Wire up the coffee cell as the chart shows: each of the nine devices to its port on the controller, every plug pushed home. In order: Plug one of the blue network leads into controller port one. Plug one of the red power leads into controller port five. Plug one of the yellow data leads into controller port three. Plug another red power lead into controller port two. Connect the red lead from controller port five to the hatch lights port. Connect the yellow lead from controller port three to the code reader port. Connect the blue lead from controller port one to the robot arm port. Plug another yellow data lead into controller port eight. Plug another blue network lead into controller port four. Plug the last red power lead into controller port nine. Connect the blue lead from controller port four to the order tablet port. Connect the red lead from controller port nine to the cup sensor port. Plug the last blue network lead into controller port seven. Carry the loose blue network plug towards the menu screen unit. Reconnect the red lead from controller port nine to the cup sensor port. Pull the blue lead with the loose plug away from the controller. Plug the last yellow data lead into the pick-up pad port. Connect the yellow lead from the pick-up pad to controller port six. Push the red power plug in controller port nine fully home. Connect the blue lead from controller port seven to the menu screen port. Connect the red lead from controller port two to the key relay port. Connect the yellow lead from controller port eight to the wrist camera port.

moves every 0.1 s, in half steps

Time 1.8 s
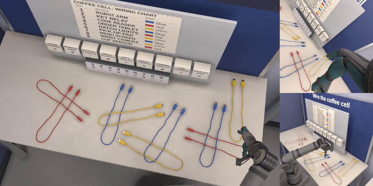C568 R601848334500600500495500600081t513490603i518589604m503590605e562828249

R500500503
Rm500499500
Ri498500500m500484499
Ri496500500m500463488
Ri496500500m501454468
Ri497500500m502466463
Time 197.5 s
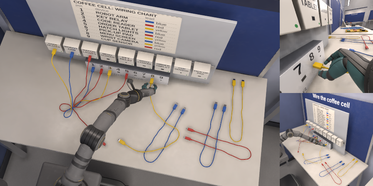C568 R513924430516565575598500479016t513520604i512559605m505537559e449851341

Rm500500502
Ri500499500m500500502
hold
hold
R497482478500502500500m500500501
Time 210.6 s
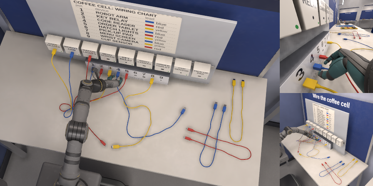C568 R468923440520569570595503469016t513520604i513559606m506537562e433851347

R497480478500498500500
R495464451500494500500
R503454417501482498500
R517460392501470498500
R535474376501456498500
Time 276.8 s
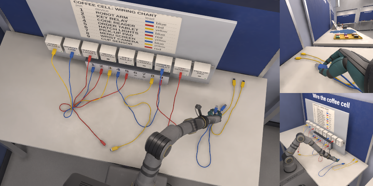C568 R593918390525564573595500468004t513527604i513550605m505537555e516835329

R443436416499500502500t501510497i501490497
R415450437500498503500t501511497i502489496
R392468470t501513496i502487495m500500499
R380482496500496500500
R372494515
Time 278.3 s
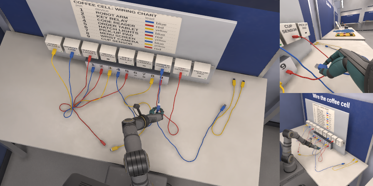C568 R518909392518564574597500476004t513527604i513550605m505537553e495823310

R376504536500494500500m500500501
R385512551
R404522570500496500500
R441536591
R477546606i501493498
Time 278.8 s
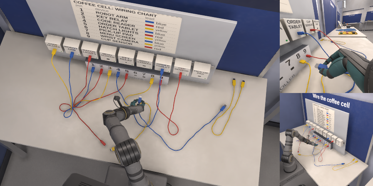C568 R497913405517565574598500478004t513527604i513550605m505537554e487829321

R507548612t501507498i501492498
R523546611t501509498i501490497
R527538599502498501500t501510497i502489496m500500499
R523530585t501512497i502488496
R518520565t501513496i502487495
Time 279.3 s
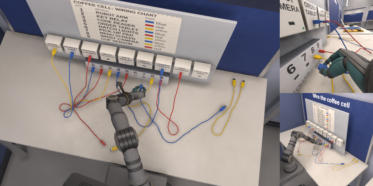C568 R500922427516565574598500478004t513527604i513550605m505537553e485843337

R515512547
R512504527
Rt501509497i501491497
Rt501505499i501495499
Rm500500501
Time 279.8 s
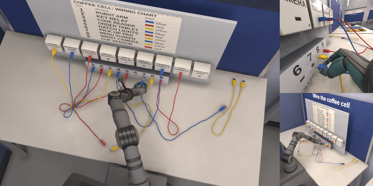C568 R501923431516564575598501479005t513527604i513550605m505537553e485848340

Ri501494498
hold
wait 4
R503498500
hold
hold
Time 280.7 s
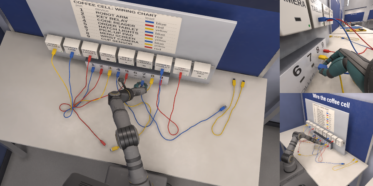C568 R502923431516564575598501479005t514527605i513550605m506537554e485847340

R502498501496500499500
R503500502490500500500
R503500502488502499500
R503500502490502500500
hold
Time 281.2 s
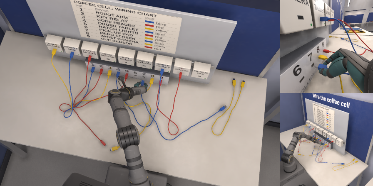C568 R502923432517568571598499478005t514527605i513550605m506537554e486848341

hold
hold
hold
R502500504
R501500508499498502500
R501500511
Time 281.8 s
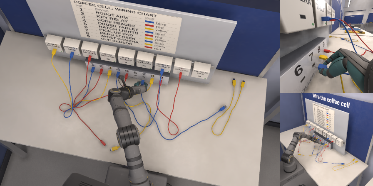C568 R502923433516569570598499478005t514527605i513550605m506537554e486849341

R504500511
R504500511
R506498512
R505498514502502501500
R503498512500504503500
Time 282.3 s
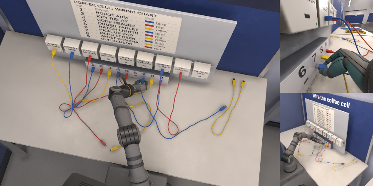C568 R502923435516569570598499478005t513527605i513550605m506537554e487850343

R503498510500504503500
R502500507t501508498i501493498
Rt501510497i501491497m500500499
Rt501508498i501493498
Rt502509497i502491497
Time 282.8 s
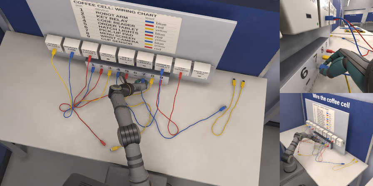C568 R503923436517570570597500477004t513527604i513550605m506537553e487852343

Rt502511497i502489497
Rt502512496i502488496
Rt502513496i502486495
R500500503500502500500t503521492i504479491
R498500503500504500500t504525488i505475487
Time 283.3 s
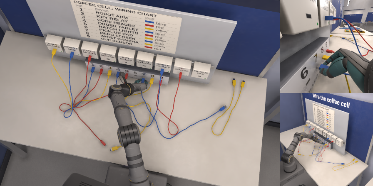C568 R503923436517570570597500476003t513528604i513550605m506537553e487852343

R498502506500504500500t504527488i505474487
R500502507
R501502511
R503500512
R502500514500500500500
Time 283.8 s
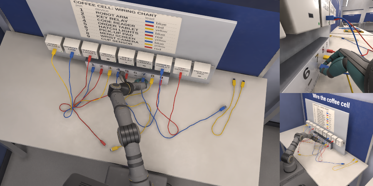C568 R503923437518570569597500474002t513529604i514550605m506537553e487854344

R502500514
R502500514
hold
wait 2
R503502512t507528486i507469483
R503502515t507529485i507469482
